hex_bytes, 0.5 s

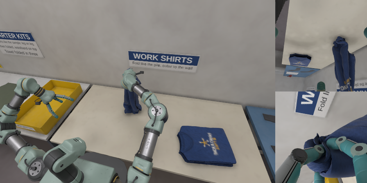R -81 598 907, -1 32 95, -26 91 -31, 14, tips 0 7 143, 14 11 146, -19 6 142. L -537 681 652, 49 86 9, -59 26 77, 142, tips 0 82 147, 71 -41 147, -71 -41 147. Base. Camera 1045, -3 66 75, 100 4 0

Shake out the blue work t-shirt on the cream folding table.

7FFC606F262F880807DE380080080080080080080080080083E8088B97838E67C9000800800800800800800800800800800800800
